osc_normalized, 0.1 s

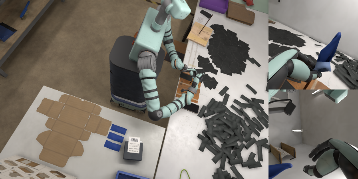R 477 -97 980, 58 81 -12, -30 35 89, 22, tips 13 22 105, 18 57 105, 3 57 105. L 481 -46 848, 67 -62 -41, -68 -73 0, 0, tips 15 -33 105, 19 -45 106, 3 -43 107. Base. Camera 89 -830 1992, -4 42 -91, 95 29 10

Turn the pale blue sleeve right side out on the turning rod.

[0.000, 0.000, 0.000, 0.000, 0.000, 0.000, 0.46, 0.000, 0.000, 0.000, 0.000, 0.000, 0.000, 0.000, 0.000, 0.000, -0.003, -0.001, 0.000, 0.000, 0.000, 0.000, 1.00, 0.000, 0.000, 0.000, 0.000, 0.000, 0.000, 0.000, 0.000, 0.000, 0.000, 0.000, 0.000]
